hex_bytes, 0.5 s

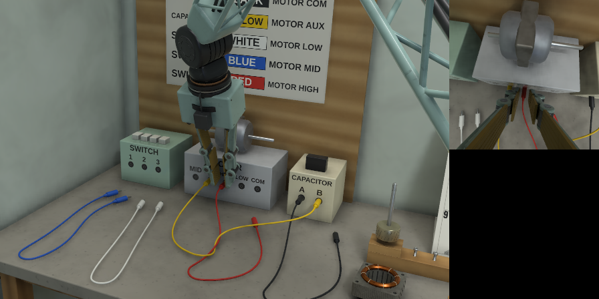R 7 465 1120, 13 95 29, 92 0 -40, 24. Camera 545, 1 34 94, 100 -3 0

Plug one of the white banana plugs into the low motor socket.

56844667B8AA80B62ADD0
